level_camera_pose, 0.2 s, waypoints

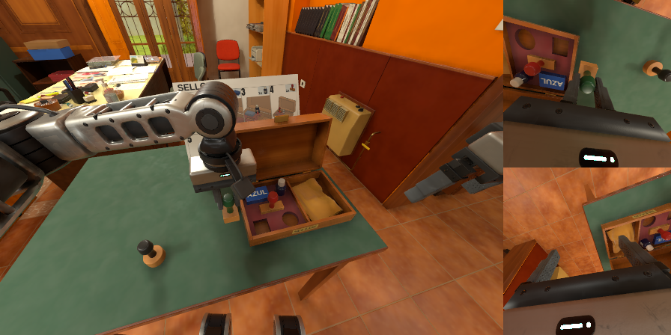R 335 226 185, -4 98 20, -99 0 -16, 110. L -51 308 219, 0 100 -1, -97 0 -25, 26. Base. Camera 428, 0 68 73, 100 0 0
R584557296496598520401500484110 L487577305500600499403500475026 B500500500

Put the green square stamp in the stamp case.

L495577304500600499403500475021
